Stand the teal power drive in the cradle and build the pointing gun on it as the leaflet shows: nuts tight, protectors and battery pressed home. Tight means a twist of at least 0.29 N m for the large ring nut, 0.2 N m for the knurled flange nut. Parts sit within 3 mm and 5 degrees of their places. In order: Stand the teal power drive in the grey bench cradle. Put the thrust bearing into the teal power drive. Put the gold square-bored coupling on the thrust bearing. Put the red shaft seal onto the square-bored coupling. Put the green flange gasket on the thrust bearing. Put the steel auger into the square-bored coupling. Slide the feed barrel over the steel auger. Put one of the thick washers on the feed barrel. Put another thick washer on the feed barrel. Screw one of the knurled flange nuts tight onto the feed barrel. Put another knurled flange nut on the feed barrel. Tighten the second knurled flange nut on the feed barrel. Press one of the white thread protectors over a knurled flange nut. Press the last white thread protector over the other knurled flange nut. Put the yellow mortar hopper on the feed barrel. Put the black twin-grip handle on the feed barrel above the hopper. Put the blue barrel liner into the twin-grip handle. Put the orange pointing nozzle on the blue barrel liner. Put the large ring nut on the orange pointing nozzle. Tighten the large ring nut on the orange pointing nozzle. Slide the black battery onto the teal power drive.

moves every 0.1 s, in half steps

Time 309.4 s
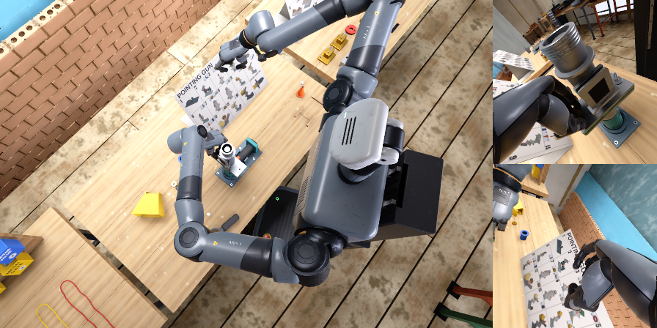C573 R486743417499600500400499494016t517524608i526568609m506544575r487540566e591656415 L474780350506600494419501441018t519471624i525436625m506437624r486457556e468706259

Lt500506500i501493500m500493500r500501503
Lt498506500m500492500r500502506
Lt498504500i500496500m500494500r500503507
Lm500499500r500501506
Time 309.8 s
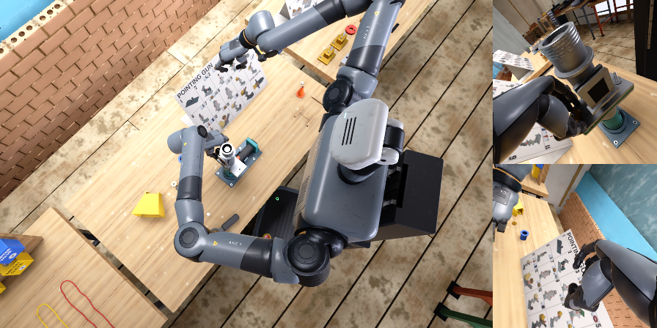C573 R486743417499600500400499494016t517524608i526568609m506544575r487540566e591656415 L474780350506600494419501441030t518477624i526430625m506429624r487460563e468706259

Lt499500500r500500504
Lr500500503
Lt500499500
hold
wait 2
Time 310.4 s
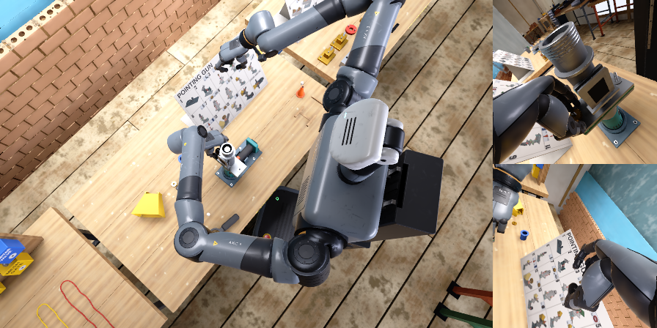C573 R486743417499600500400499494016t517524608i526568609m506544575r487540566e591656415 L474780350506600494419501441029t517476624i526430625m506430624r487460566e468706259

L500500500492502496500t500502500i500498500m500498500
L500498502486500490500
L498492502490494492500i500499500
L500486500496490498500
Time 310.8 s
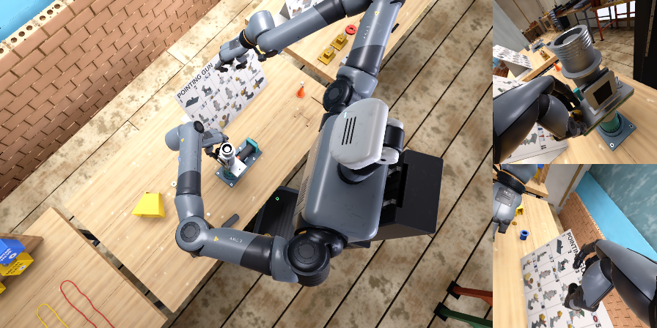C573 R486743417499600499400499494016t517524608i526568609m506544575r487540566e591656415 L474779350511599487421501439033t517478624i526428625m506428624r487460566e468706263

L500472498498488500500
L500462498500488500500
L500472500500492500500
L500490500
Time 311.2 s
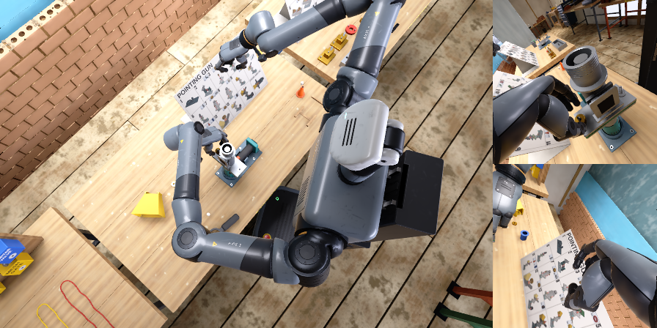C573 R486743417499600500400499494016t517524608i526568609m506544575r487540566e591656415 L474773350512599487425500434033t517478624i526429625m506428624r487460566e467703259

hold
hold
hold
hold
Rt500500501i500502502m500500501
